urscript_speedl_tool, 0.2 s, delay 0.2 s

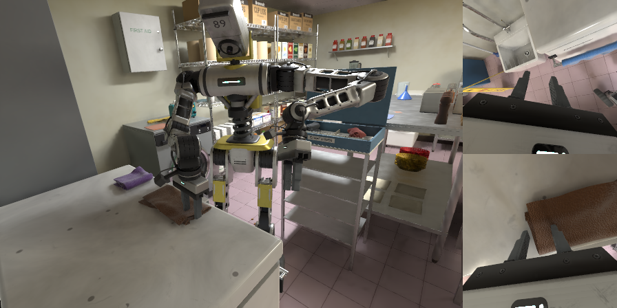R -145 392 597, -8 99 7, -73 -10 68, 44. L 145 312 564, -15 87 -47, -24 43 87, 40. Base. Camera 1266, -2 34 94, 100 6 0

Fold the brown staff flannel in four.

speedl(in_tool([0.000, -0.001, 0.004, 0.00, 0.00, 0.00]), a=5) # right
rq_move(153) # right
speedl(in_tool([0.000, 0.000, 0.000, 0.00, 0.00, 0.00]), a=5) # left
rq_move(163) # left
set_base([0.000, 0.000, 0.00])
